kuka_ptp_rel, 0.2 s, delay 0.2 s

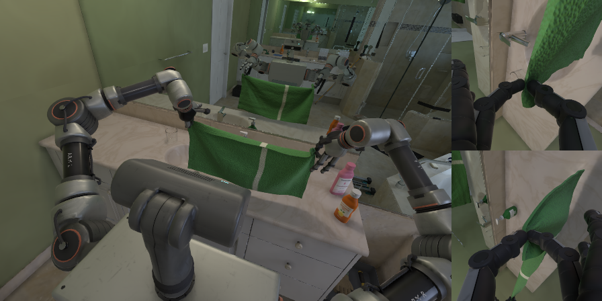R joints 103 51 -71 84 -88 78 15, 669 -262 366, 58 33 -74, -72 -21 -66, 0, tips 0 -8 145, 23 78 145, 0 7 147, -23 78 145. L joints 128 45 -104 89 -99 81 -126, 667 294 367, 65 17 -74, -73 -13 -67, 0, tips 0 9 145, 23 -84 143, 0 -9 148, -23 -78 145. Torso joints 700. Base. Camera -81 -115 795, 78 24 -57, 34 -94 7

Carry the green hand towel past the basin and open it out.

R: PTP_REL {A1 0.05, A2 0.13, A3 0.04, A4 0.21, A5 0.02, A6 0.03, A7 0.10}
L: PTP_REL {A1 0.12, A2 0.06, A3 0.03, A4 0.20, A5 0.00, A6 0.10, A7 0.11}
L: GRIP(0.0)
SET_base({forward -0.7, left 37.0, turn_left 0.00})
